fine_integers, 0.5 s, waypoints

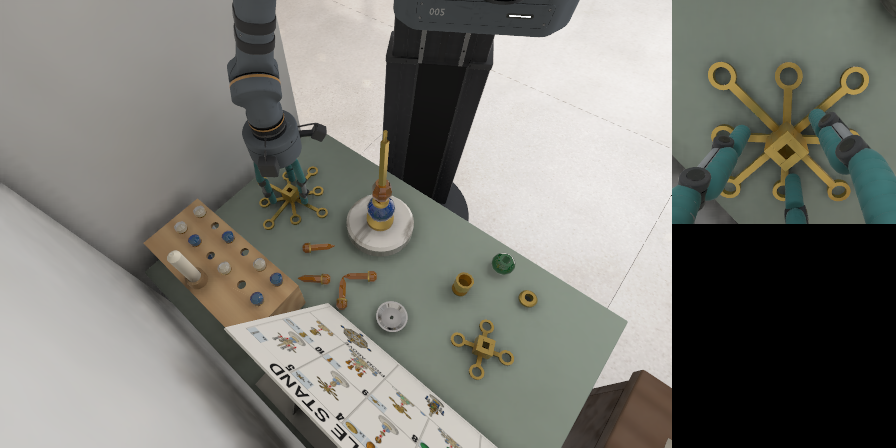R 351 -285 24, 0 0 -100, 36 93 0, 66. Base. Camera 792 -32 706, -48 -17 -86, -21 97 -7
35133,-28513,2374,-5781,-30850,-13,6594,0,0,0

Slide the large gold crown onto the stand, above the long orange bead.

35138,-28477,2360,-5787,-30859,5,2793,3,1,3
